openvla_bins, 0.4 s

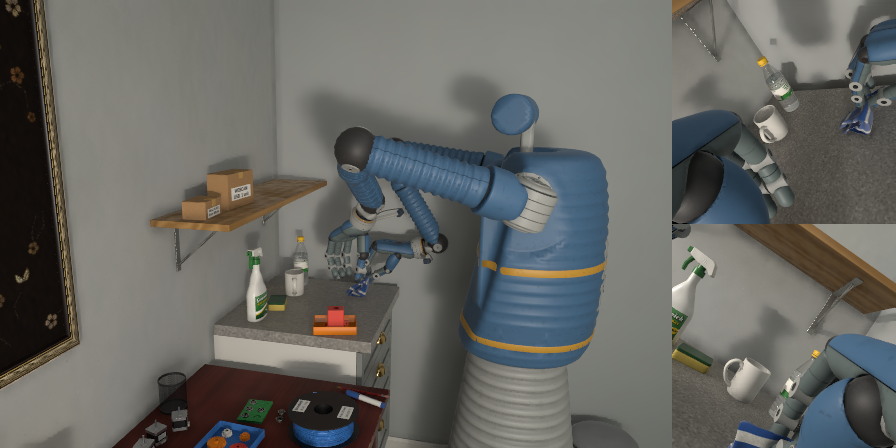R 134 210 2243, -55 77 33, -79 -60 9, 0, tips 27 65 196, 37 88 200, 8 84 198, -22 82 194. L 56 169 1920, 0 98 21, 57 17 -81, 41, tips 27 -41 198, 37 -108 199, 7 -108 199, -22 -109 194. Camera 1637, 0 -98 -21

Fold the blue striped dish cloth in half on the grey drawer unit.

143 145 127 128 128 128 0 128 128 128 128 128 128 128 128 128 128 128 128 128 128 128 128 128 128 67 128 128 128 128 128 128 128 128 128 128 128 128
